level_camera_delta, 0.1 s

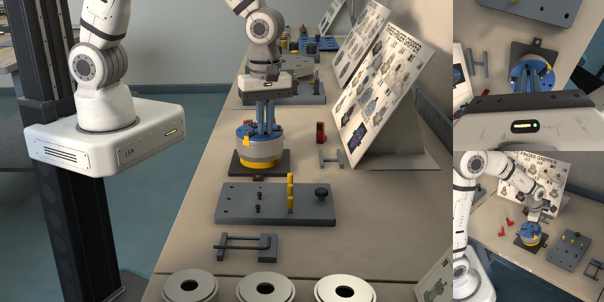R 68 367 992, -2 100 0, -98 -2 -17, 8. Base. Camera 468, -2 39 92, 100 5 0

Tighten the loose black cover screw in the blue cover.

R500500500499526500492 B500500500
